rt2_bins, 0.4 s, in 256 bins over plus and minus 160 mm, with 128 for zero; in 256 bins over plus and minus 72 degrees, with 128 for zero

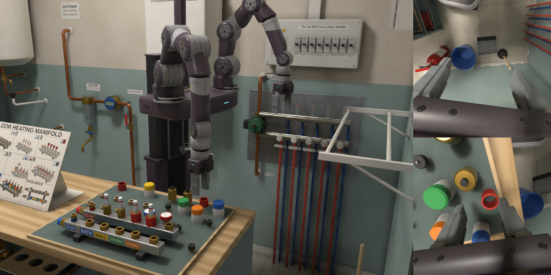R 323 -296 944, 0 0 -100, -14 99 0, 52. L 324 258 1153, 0 0 -100, 0 100 0, 94. Base. Camera 1166 -1248 1505, -62 73 -28, 76 65 0

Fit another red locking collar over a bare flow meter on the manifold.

0 129 138 116 128 128 131 114 128 128 128 128 128 128 0 128 128 128
